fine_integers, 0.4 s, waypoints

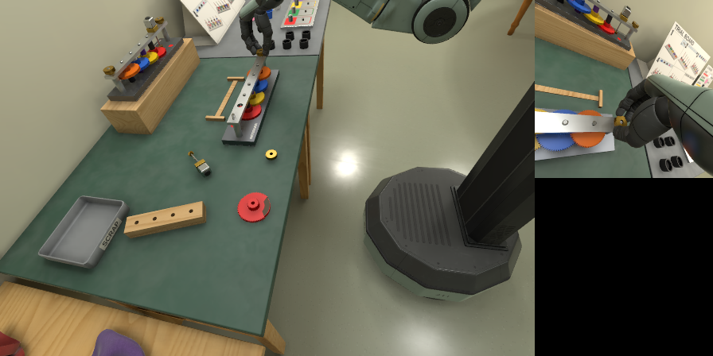R 686 -106 921, 0 0 -100, 86 -50 0, 19, tips 20 37 148, 31 74 150, 8 75 150, -13 52 68. Base. Camera 449 663 1310, 24 -58 -78, -97 -20 -15
68580,-10648,92078,-27226,-15661,-79,1855,2015,3678,14846,3112,7415,14958,840,7470,14958,-1333,5210,6775,0,0,0

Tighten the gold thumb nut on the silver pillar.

68649,-10778,92071,-30671,-6884,-75,454,2069,4777,14540,2994,6861,14814,814,6970,14795,-1332,5219,6778,39,0,-4
